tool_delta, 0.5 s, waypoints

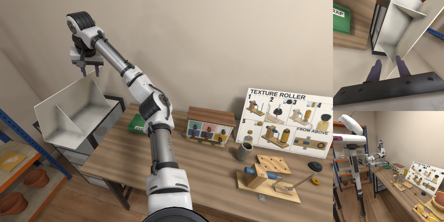R -350 262 574, -34 89 31, -90 -21 -39, 40. Base. Camera 611, 0 65 76, 100 0 0

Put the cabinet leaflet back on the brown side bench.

R479558532483519573500 B500500500
